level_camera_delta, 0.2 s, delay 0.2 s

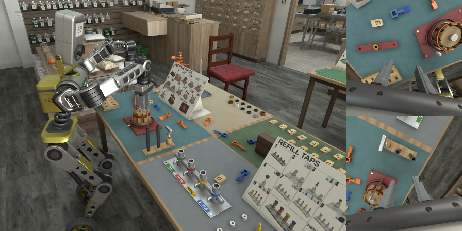R -141 560 1135, 0 100 0, -38 0 -92, 38. L -267 572 1560, 0 100 0, -14 0 -99, 50. Base. Camera 817, 0 48 88, 100 0 0

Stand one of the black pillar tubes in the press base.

R516520495500484500500 L496516539500466500500 B500500500
